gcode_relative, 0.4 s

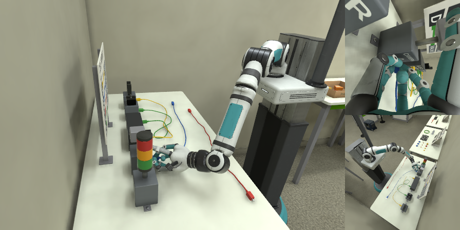R 711 283 58, 73 -63 -28, -55 -78 31, 8, tips 0 -14 140, 111 -36 130, -1 1 141, 12 -17 93, -27 -5 153. Base. Camera 838 958 597, -23 -86 -46, -97 24 5

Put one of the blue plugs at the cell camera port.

G91 G1 X-0.1 Y-0.1 Z-0.4 A0.2 B-0.5 C-0.1 S8.1
M100 (middle) 9.3 6.3 6.8
M100 (little) -14.3 -7.3 3.8
